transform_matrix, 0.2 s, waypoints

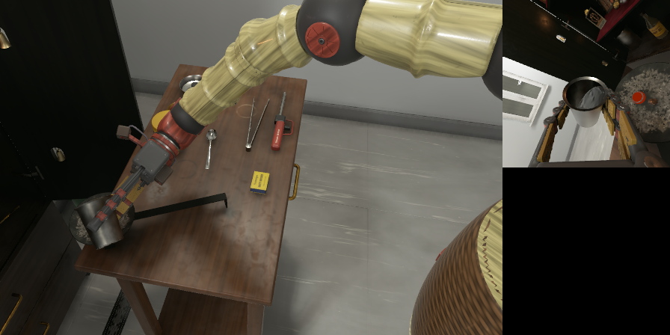R 606 544 1038, -33 90 -27, 54 -6 -84, 60. Camera 94 557 1689, 54 -38 -75, -56 -83 1
matrix: 0.775 0.539 -0.330 0.606 0.424 -0.056 0.904 0.544 0.469 -0.840 -0.273 1.038; gripper: 0.060

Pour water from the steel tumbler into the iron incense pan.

matrix: 0.793 0.511 -0.331 0.606 0.417 -0.060 0.907 0.543 0.444 -0.857 -0.261 1.041; gripper: 0.041
